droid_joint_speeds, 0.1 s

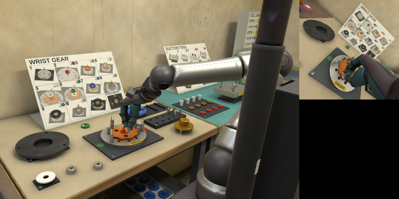R joints 90 38 130 126 -63 57 60, 404 76 939, 6 0 -100, 100 7 6, 2, tips 14 37 124, 24 55 125, 5 55 125, -10 43 56, -22 42 51. Torso joints 499. Base. Camera -242 604 1338, 68 -65 -34, -68 -73 5

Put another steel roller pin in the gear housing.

[0.00, 0.00, -0.01, 0.01, -0.02, -0.02, 0.02, 1.00, 0.000, 0.000, 0.000, 0.000, 0.000, 0.000, 0.000, 0.000, 0.000, 0.000, 0.000, 0.000, 0.000, 0.000, 0.000, 0.000, 0.000, 0.000, 0.00]
